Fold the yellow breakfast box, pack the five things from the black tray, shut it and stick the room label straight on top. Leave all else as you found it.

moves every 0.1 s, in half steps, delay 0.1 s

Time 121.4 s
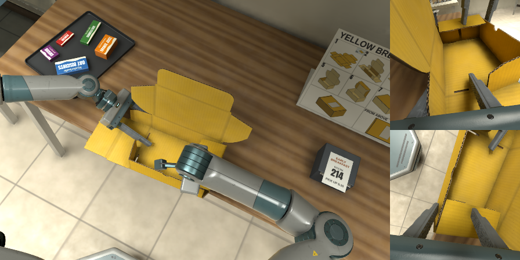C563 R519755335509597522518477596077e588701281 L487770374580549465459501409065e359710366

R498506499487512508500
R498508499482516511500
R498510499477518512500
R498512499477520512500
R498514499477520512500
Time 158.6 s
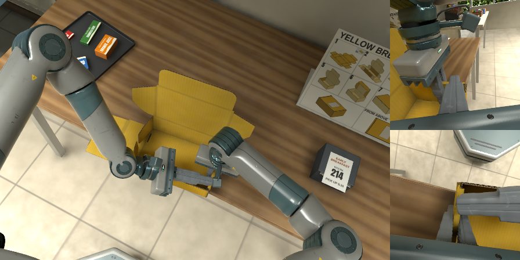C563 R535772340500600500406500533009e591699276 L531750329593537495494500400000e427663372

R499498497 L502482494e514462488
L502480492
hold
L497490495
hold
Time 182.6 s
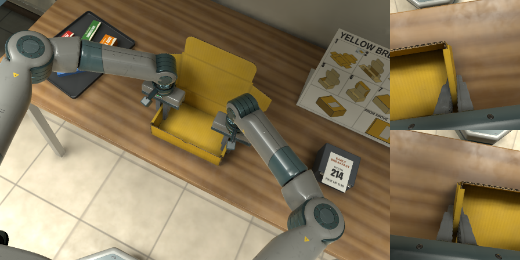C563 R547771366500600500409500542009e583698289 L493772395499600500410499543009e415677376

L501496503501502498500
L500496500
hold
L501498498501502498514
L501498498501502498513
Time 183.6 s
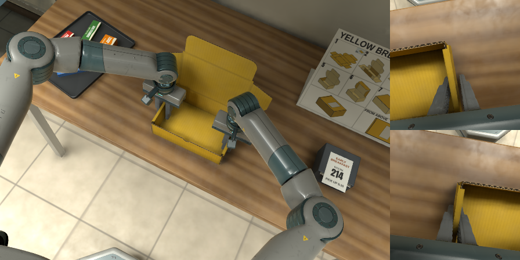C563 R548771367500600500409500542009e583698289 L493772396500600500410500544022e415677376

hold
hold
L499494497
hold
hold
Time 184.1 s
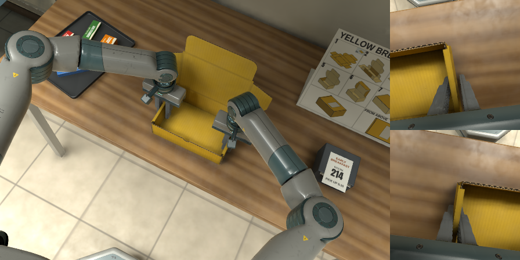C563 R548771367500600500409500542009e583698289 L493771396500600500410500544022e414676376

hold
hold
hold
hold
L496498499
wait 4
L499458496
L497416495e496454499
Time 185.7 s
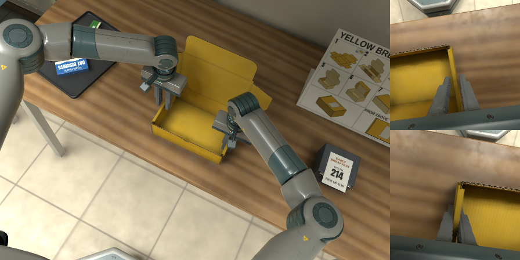C563 R548771367500600500409500542009e583698289 L493751395500600500410500543022e412665376

hold
hold
hold
L503498497500500500478
L506500496
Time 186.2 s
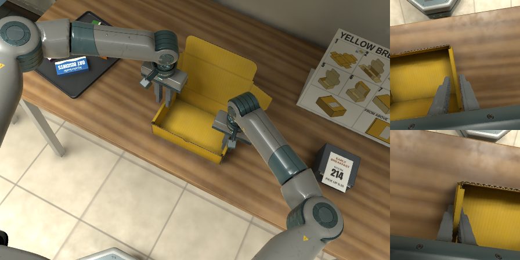C563 R548772367500600500409501542009e583698289 L493750395500600500410500543017e412665376

L508506496
L508512496
L503516497
L500516500
L497516501
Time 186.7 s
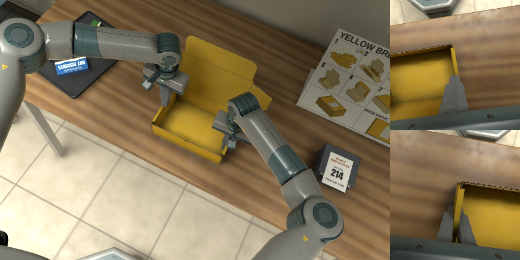C563 R548771367500600500409500542009e583698289 L495752395500600500410500543000e413666375

L497516501
L496520501e506510500
L496522499
L496520499500500500500
hold
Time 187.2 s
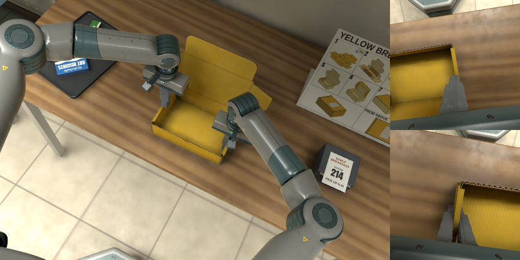C563 R548772367500600500409500542009e582698289 L495753395500600500410500543000e414666376

hold
hold
R500502500502500501515
R500502500502500501513
R500500500
hold
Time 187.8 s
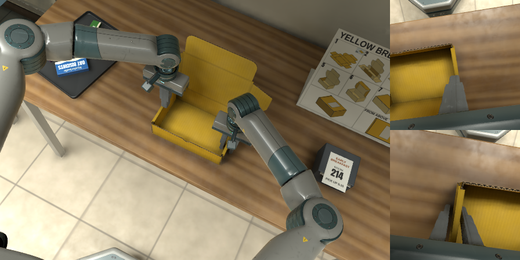C563 R548772366500600500409500542022e583699289 L495753395500600500410500543000e414666375

R499474502
R501434504
R501394509 L496520501
R502370513
R500386513
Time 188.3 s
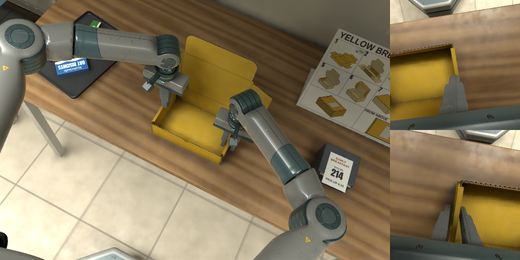C563 R548762367500600501409500542022e583692289 L495753395500600500410500543000e414666375

R501422509498500499500
hold
R499484502
hold
hold
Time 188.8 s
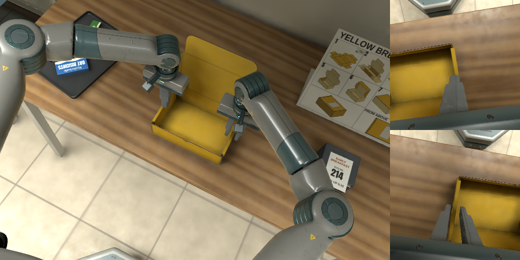C563 R548750368500600500409500542022e583687291 L495753395500600500410500543000e414666375

hold
hold
hold
R499502502
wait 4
R499500504500500500478
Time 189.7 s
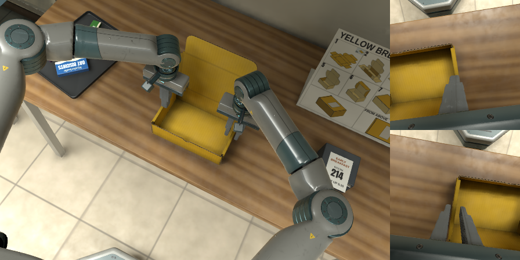C563 R548750369500600500409500542022e583687291 L495753395500600500410500543000e414666375

R496500505
R496504507
R494508504
R495514503 L496522499
R497518501
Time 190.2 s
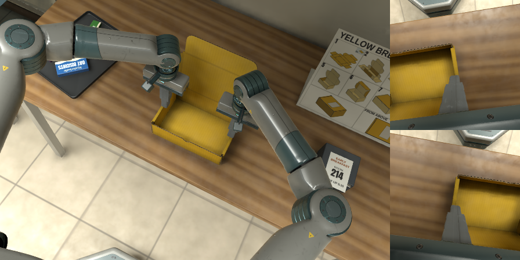C563 R548751370500600500409500542000e582688292 L495753395500600500410500543000e414666375

R498522499
R500522500 L496524499
R501526498 L497524497
R501528498 L499526497
R501528496
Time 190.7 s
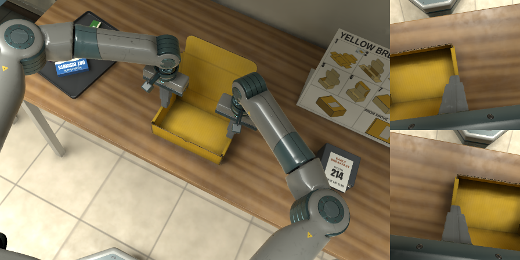C563 R547753370500600501409500542000e582689292 L495753395500600501410500543000e414666375

R501528496
hold
hold
hold
hold
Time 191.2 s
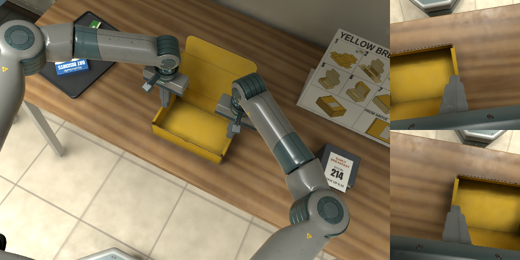C563 R547753370501600501409500542000e582689292 L495753395500600501410500543000e414667375

R501506496 L496504499
R502482494 L494482500
R513448479 L477450499
R528416459 L453424502
R543404426 L424418513501498498500e427454504
R552418399 L403440525
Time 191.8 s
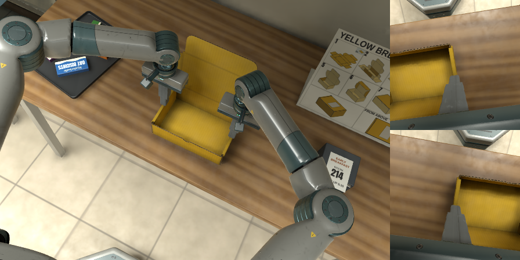C563 R550746367500600500409500542000e586684287 L491747396500600500410500543000e408661376

R557444382 L390468540500496500500
R562462375 L385488549
R562472373 L384498553499496502500e410504498
R561474370 L382502552500496500500
R560476368 L380502552500494500500
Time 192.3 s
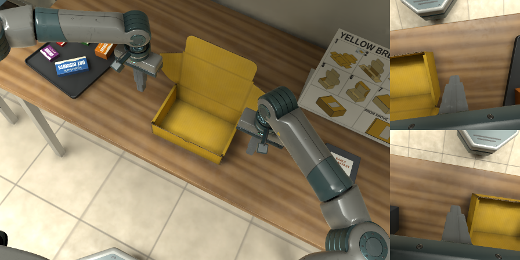C563 R560736347501600501409500542000e597681271 L473741403500600500409500542000e392660376

R558480367 L381502550e416508492
R555480369 L380504552499496502500
R557480369497502501500 L385508549499496502500
R559482370e531490367 L414508537
R562486369
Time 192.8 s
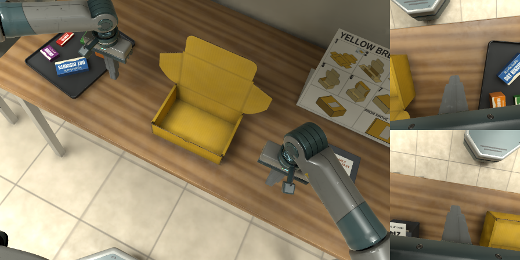C563 R572732320500600501410500543000e608679241 L449742414500600499408501539000e373662374

R564484367
R567482366 L492500499
R566478368
R560478374
R541482406
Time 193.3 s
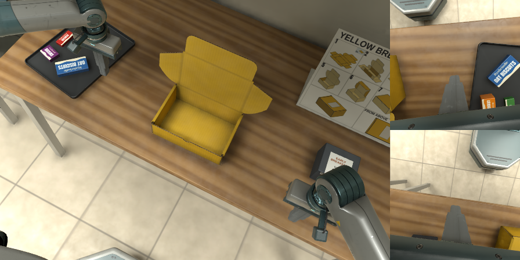C563 R585729295500600501410500543000e610678212 L444743416500600499408500538000e371661374

hold
hold
hold
hold
R499498497
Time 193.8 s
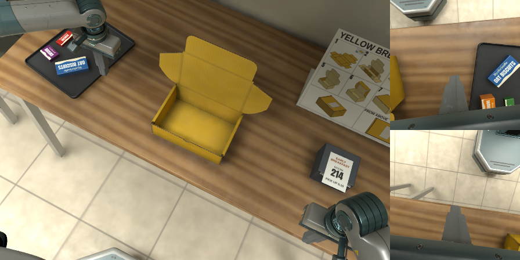C563 R589727286500600500410500543000e609677205 L444743416500600499408500538000e371661374

hold
R499498497
R499498497
R499496496
hold
hold
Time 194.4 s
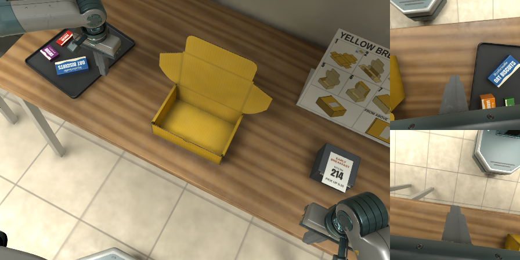C563 R589727286500600500410500543000e609677205 L444743416500600499408500538000e371661374

hold
hold
hold
B506506500
B516515500
B528525500
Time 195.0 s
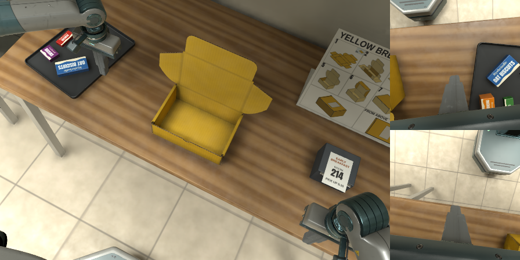C563 R588727288500600501410499543000e608677208 L444742418500600500408500538000e370661378

B537533501
B543539501
B544540500
B541538500
B535532500
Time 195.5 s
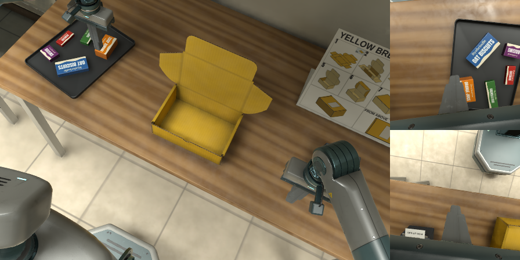C563 R579727317500600500410500543000e600677236 L434743447500600499407500538000e362661405

B526523500
B514513501
hold
hold
hold
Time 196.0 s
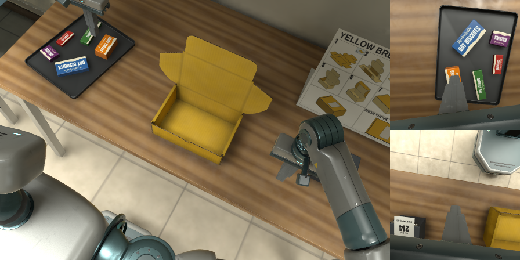C563 R576726326500600500410500543000e597677245 L431743455500600499407500538000e358661414

hold
hold
R497500503
hold
hold
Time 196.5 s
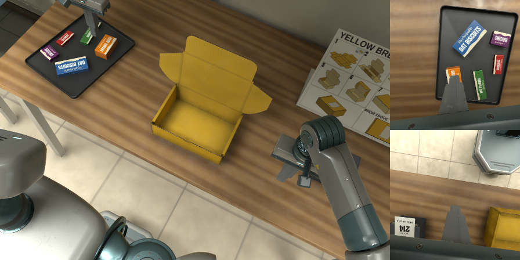C563 R576727326500600500410500543000e597677245 L431743456500600499407500538000e358661414

hold
hold
hold
L506530513500500500540
L515560524500500500540
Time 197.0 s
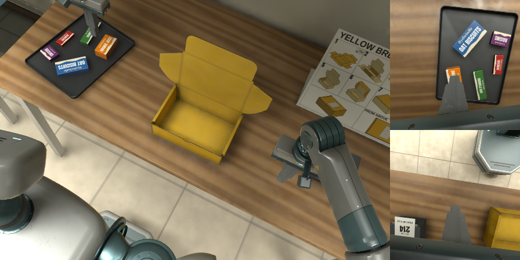C563 R577727326500600500410500543000e597677245 L432743456500600500407500538003e359662414

L522590530500502500540
L524604531500502500534
L516610522e542560512
L506606513
L499588504
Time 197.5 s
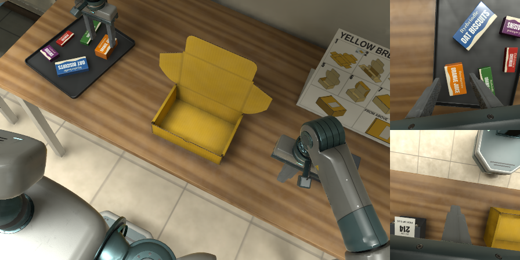C563 R577727326500600500410500543000e597678245 L435762461499600499408500539068e367672416

L498566499
L499540497
hold
hold
hold
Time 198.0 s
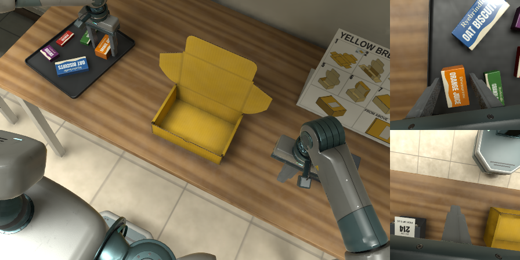C563 R577727326500600500410500543000e597678245 L436771461500600499408500539068e368677417

hold
L496498499501500498475
hold
hold
L498498499
hold
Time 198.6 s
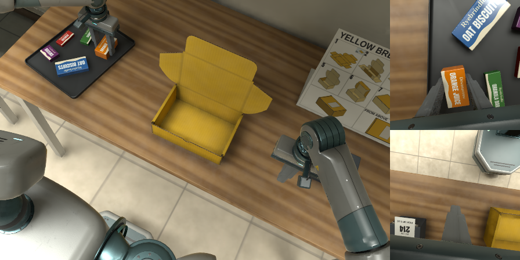C563 R577727326500600500410500543000e597678245 L435771461500600499408500539047e367677417

L498498499500500500494
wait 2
L500486500
L500472500
L500442500
L502418494e499454497
L512402470
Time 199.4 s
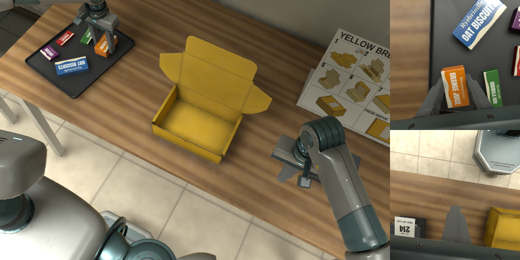C563 R577727326500600500410500543000e597678245 L436765461500600499408501539047e366674416

L524400438500502500500
L538414407
L548432385499504502500
L554446372499504502500
L558454367497506501500e521462499
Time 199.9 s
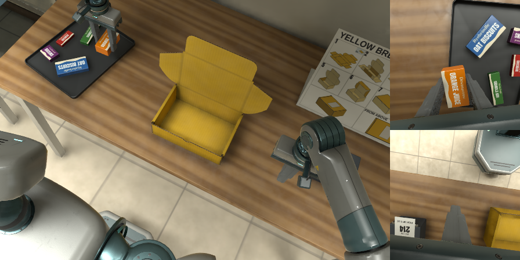C563 R577727326500600500410500543000e597678245 L442750448500600500408500540047e364665415

L562458369498506499500
L569462373
L579468380498504499500
L589474388e585476504
L600482394
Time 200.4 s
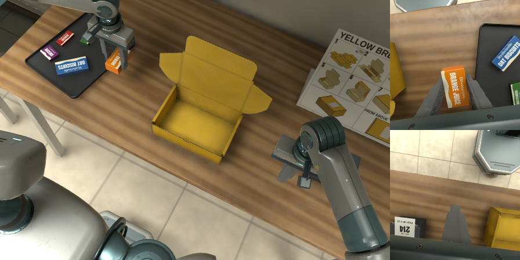C563 R577727326500600500410500543000e597678245 L456743422500600500410500543047e374658415

L606492400
L614498407e623494496
L621502413
L625502421
L627502426e636504477
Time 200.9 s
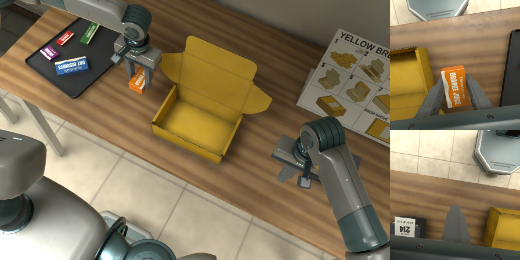C563 R577727326500600500410500543000e597677245 L479742404499600499410500543047e397656414

L628502428
L632502431
L636502437
L636504443e638516450
L632510448
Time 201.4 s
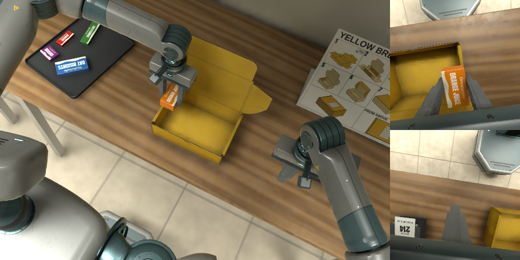C563 R577727326500600500410500543000e597678245 L504743392499600499410499543047e423658407

L624522454
L604550464
L581582476
L550614489e559580473
L522630497
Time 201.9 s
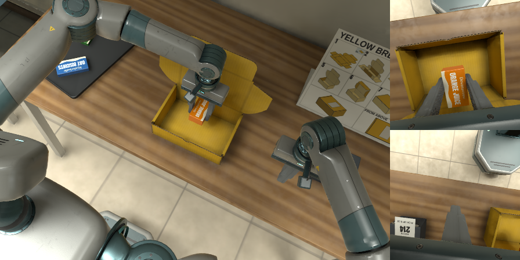C563 R577727326500600500410500543000e597678246 L524754385499600499410500543047e443667398

L506614502
L497586503
L495550503
L496524501
hold
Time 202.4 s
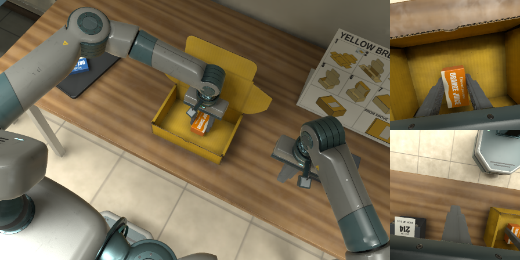C563 R577727326500600500410500543000e597677245 L525770385500600499410500543047e445677398

hold
hold
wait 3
L500498506
L501500511
L503502511
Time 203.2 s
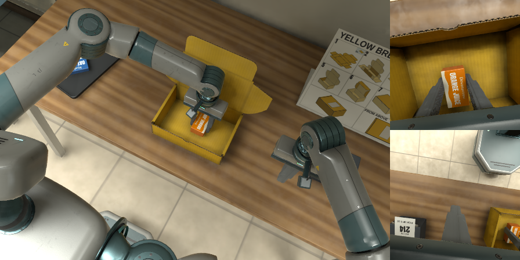C563 R577727326500600500410500543000e597677245 L525771386500600499410500543047e445678398

hold
L499500502503498499500
hold
L498498499
L498498499500500500500
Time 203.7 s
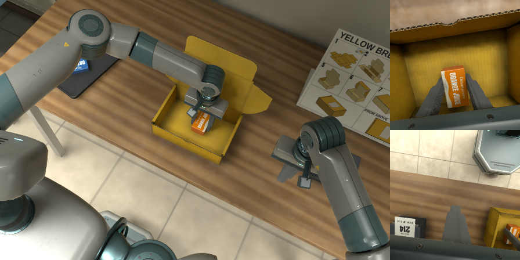C563 R577727326500600500410500543000e597677245 L526771387500600500409500542047e445678398

hold
hold
hold
L498498499500500500536
hold
hold
